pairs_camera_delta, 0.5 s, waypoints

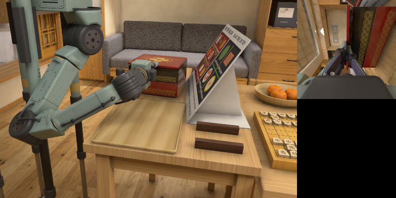R 11 -121 974, 29 -34 89, -3 93 36, 0. Base. Camera 1133, 2 -93 -37

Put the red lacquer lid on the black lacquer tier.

position x=+3 y=-5 z=+9 | base forward=+0 left=+0 turn_left=+0.0
